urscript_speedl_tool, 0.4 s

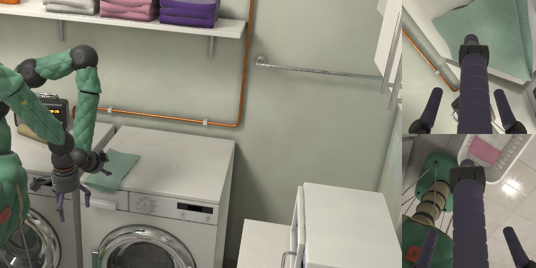R -362 903 1286, 4 100 5, 78 0 -62, 100. L -338 975 1703, 16 58 80, -12 82 -56, 79. Camera 1916, 3 43 90, 100 -6 0

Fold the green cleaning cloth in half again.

speedl(in_tool([-0.052, 0.037, 0.011, 0.02, -0.09, 0.00]), a=5) # right
rq_move(6) # right
speedl(in_tool([0.001, 0.161, -0.031, 0.44, 0.00, -0.01]), a=5) # left
rq_move(50) # left
